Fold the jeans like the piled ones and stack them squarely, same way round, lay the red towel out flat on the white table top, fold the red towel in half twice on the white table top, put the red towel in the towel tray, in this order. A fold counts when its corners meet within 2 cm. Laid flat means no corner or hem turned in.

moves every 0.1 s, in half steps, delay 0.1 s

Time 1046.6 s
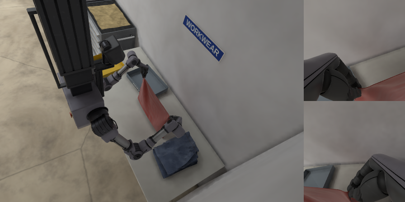C555 R589814432451560563586521547000t513542624i520548625m505550627r489547622l472548609e522813360 L535813531512591460412491453000t515460624i521451625m505451627r489453622l472451609e454815499

R500500500
hold
hold
hold
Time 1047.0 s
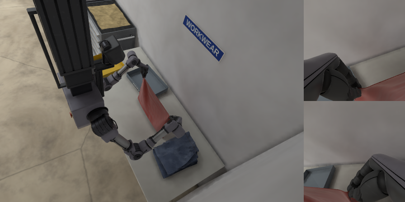C555 R589814432451560563586521547000t513542624i520548625m505550627r489547622l472548609e522813359 L535813531512591460412491453000t515460624i521451625m505451627r489453622l472451609e454815499

hold
hold
hold
R503498504492498491500 L503500502
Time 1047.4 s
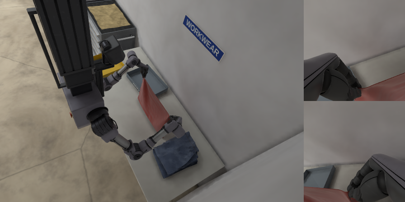C555 R589814432451560563586521547000t513542624i520548625m505550627r489547622l472548609e522813359 L535813531512591460412491453000t515460624i521451625m505451627r489453622l472451609e454815499

R504496505485498482500 L505500503
R505494507480496478500 L506500506501500498500
R503498506480496479500 L506502506
R503498506480496479500 L507502504501500498500
